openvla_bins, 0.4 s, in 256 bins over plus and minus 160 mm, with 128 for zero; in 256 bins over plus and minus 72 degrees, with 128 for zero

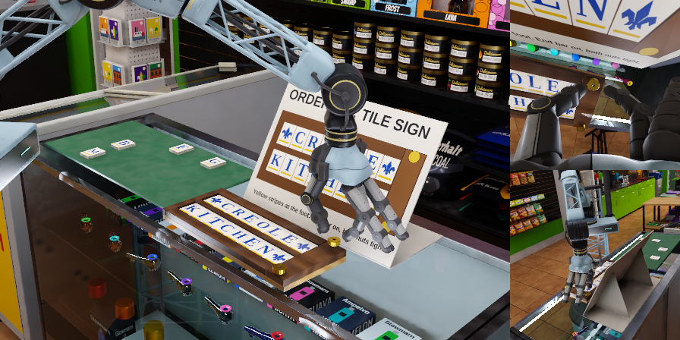R 158 111 1300, 0 93 38, 80 23 -56, 31, tips 0 -28 175, 30 124 157, 0 26 177, -30 124 157. Camera 678, 1 -92 -39

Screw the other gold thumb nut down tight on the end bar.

126 135 132 128 128 128 53 128 128 128 128 128 128 128 128 128 128 128 128
